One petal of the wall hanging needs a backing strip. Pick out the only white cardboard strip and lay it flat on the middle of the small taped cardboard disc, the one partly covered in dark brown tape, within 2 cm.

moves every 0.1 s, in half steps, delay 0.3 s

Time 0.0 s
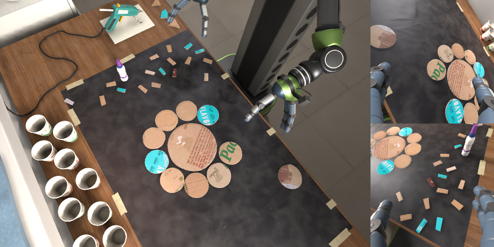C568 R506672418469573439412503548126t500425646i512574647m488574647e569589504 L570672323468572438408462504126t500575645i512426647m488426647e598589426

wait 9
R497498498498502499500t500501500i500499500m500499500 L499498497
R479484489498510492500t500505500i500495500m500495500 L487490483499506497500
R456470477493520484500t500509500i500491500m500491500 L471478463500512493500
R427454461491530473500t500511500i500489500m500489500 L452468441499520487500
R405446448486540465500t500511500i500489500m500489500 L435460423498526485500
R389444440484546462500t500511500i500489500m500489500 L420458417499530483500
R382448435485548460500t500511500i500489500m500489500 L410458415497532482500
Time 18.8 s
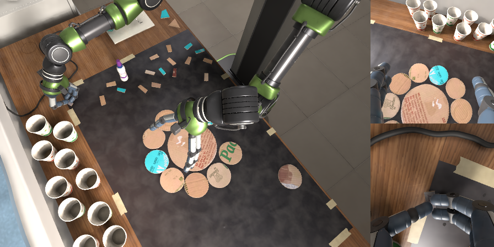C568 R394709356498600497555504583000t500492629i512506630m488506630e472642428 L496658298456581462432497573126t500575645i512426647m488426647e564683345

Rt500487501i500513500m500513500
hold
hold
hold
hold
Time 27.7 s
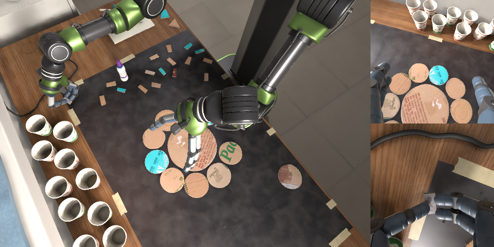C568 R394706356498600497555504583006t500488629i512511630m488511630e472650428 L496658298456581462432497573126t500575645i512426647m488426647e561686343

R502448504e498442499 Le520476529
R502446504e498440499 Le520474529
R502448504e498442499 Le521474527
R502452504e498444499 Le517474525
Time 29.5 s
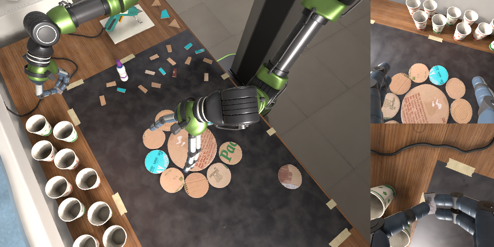C568 R395687356497600496554505584006t500488629i512511630m488511630e474637429 L496658298456581462432497573126t500575645i512426647m488426647e569677352

R569500492484464525500
R572502491483462527500
R569500492483462527500
R569502492483462527500
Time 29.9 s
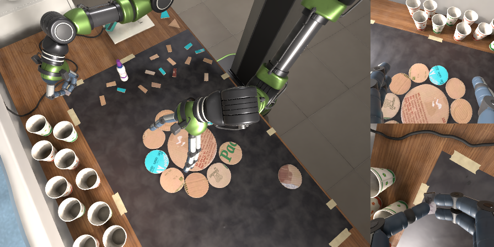C568 R402687354488598488540516590006t500488629i512511630m488511630e481651433 L496658298456581462432497573126t500575645i512426647m488426647e569677352

R569502492485464528500
R570504490484464530500t500501500
R570504490484464530500
R570506490484464530500
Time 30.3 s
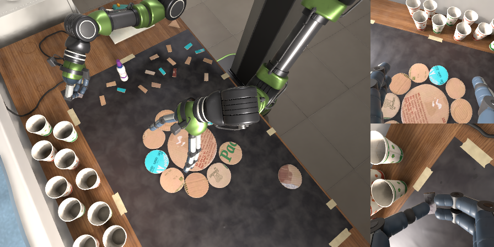C568 R413688352476594475516529594006t500488629i512511630m488511630e491664439 L496658298456581462432497573126t500575645i512426647m488426647e569677352

R570506490485464531500
R571508488488464530500
R574508488492462528500
R577510487498460525500
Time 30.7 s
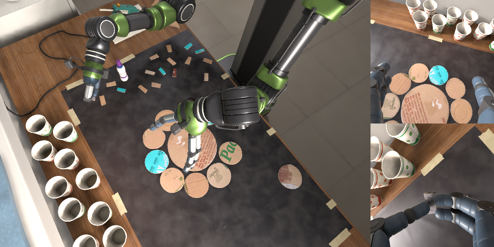C568 R424688350467586462492538592006t500488629i512511630m488511630e500673445 L496658298456581462432497573126t500575645i512426647m488426647e569677352

R582514486505458522500
R585518485510456518500
R583518484513458517500
R575518486511462516500
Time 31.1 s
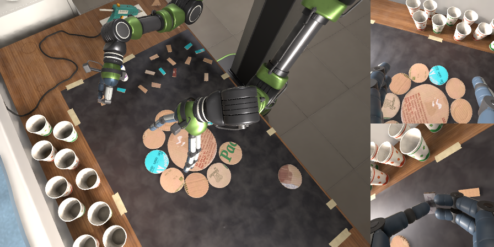C568 R436690347463579451467538586006t500488629i512511630m488511630e507679449 L496658298456581462432497573126t500575645i512426647m488426647e569677352

R563516490509468513500
R542510493506478509500
hold
hold
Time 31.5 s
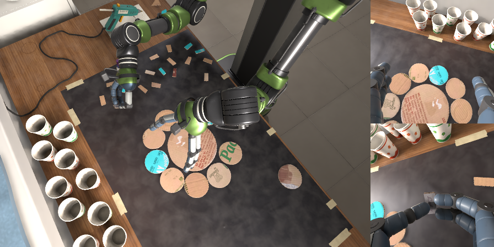C568 R449693344466578447444528578006t500488629i512511630m488511630e511681450 L496658298456581462432497573126t500575645i512426647m488426647e569677352

R503500502500498500500
hold
hold
R500502496506500494500
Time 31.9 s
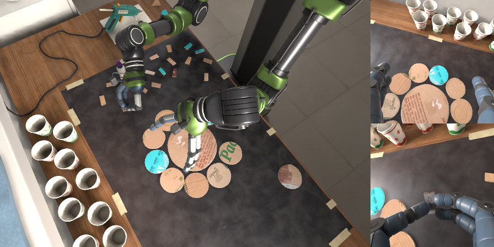C568 R454694343468578447436524573006t500488629i512511630m488511630e512681450 L496658298456581462432497573126t500575645i512426647m488426647e569677352

R499506487515500491500
R497512479524500484500
R497520475532500480500
R495522473537500476500
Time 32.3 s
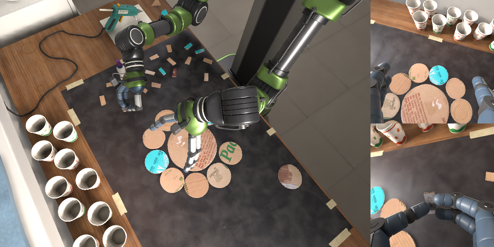C568 R454695342470580448436524573006t500488629i512511630m488511630e512681449 L496658298456581462432497573126t500575645i512426647m488426647e569677352

R497524475539500475500
R497526479539500475500
R497528482539500475500
R498532485539500475500
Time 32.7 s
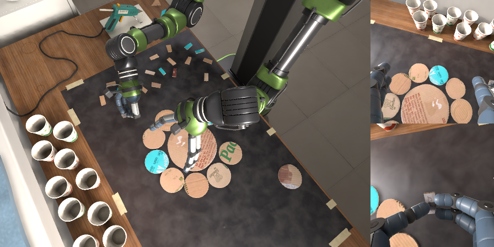C568 R453699338481592465439517577006t500488629i512511630m488511630e504672438 L496658298456581461432497573126t500575645i512426647m488426647e569677352

R499532487537500476500
R500532493532498480500
R501528498524498484500
R501522503
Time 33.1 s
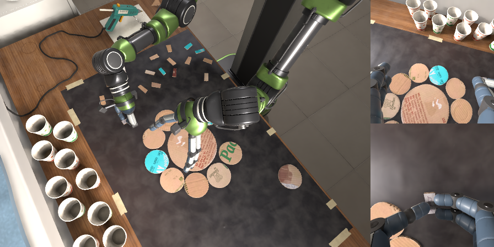C568 R453704335493598483440510580006t500488629i512511630m488511630e499662429 L496658298456581461432497573126t500575645i512426647m488426647e569677352

R502518504508500495500
hold
R501504503
hold
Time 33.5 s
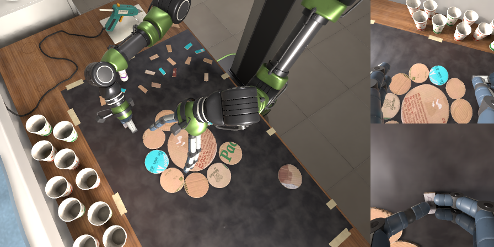C568 R453709335502600496440505580006t500488629i512511630m488511630e493650421 L496658298456581462432497573126t500575645i512426647m488426647e569677352

L501498503
Ri500499500
hold
hold
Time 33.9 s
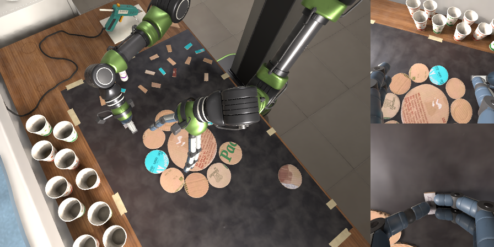C568 R453710335503600497440504580006t500488629i512511630m488511630e493648420 L496658298456581462432497573126t500575645i512426647m488426647e569677352

Ri500500499m500499500
Rt500498500i500502500m500502500
Rt500497500i500503500m500503500
Rt500495500i500505500m500505500
Rt500490501i500508500m500508500
